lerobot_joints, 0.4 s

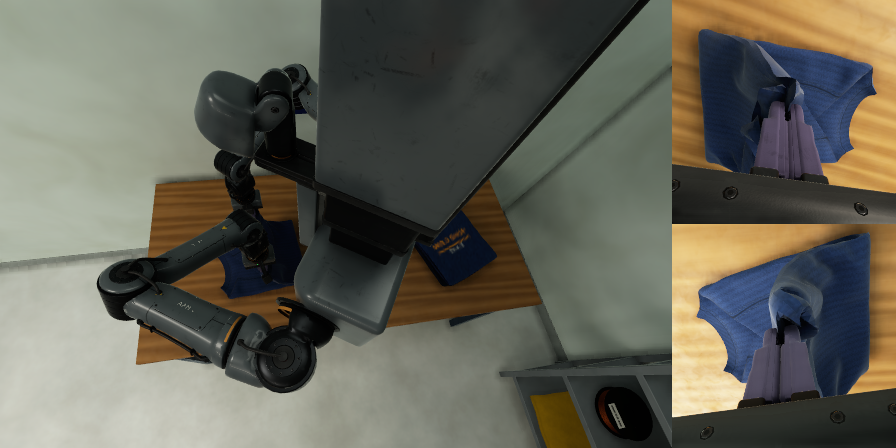R joints 88 31 -113 108 -68 -9 37, 413 -142 236, 0 0 -100, -79 -62 0, 5. L joints 87 6 -117 117 -67 -14 146, 281 11 226, 0 0 -100, 79 62 0, 3. Torso joints 614. Base. Camera -8 260 1271, 11 -43 -89, -91 -40 8
{"right_j1.pos": 87.6, "right_j2.pos": 31.0, "right_j3.pos": -112.5, "right_j4.pos": 107.7, "right_j5.pos": -67.7, "right_j6.pos": -8.9, "right_j7.pos": 37.1, "right_grip.pos": 5, "left_j1.pos": 87.2, "left_j2.pos": 5.9, "left_j3.pos": -116.6, "left_j4.pos": 116.5, "left_j5.pos": -66.6, "left_j6.pos": -13.9, "left_j7.pos": 146.4, "left_grip.pos": 3, "t1.pos": 614.4, "forward.pos": 0.0, "left.pos": 0.0, "turn_left.pos": 0.0}

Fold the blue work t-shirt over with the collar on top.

{"right_j1.pos": 86.1, "right_j2.pos": 26.4, "right_j3.pos": -114.4, "right_j4.pos": 100.3, "right_j5.pos": -64.6, "right_j6.pos": -8.0, "right_j7.pos": 34.7, "right_grip.pos": 6, "left_j1.pos": 85.2, "left_j2.pos": 9.1, "left_j3.pos": -118.4, "left_j4.pos": 113.2, "left_j5.pos": -64.4, "left_j6.pos": -15.4, "left_j7.pos": 139.8, "left_grip.pos": 0, "t1.pos": 611.0, "forward.pos": 0.0, "left.pos": 0.1, "turn_left.pos": 0.0}
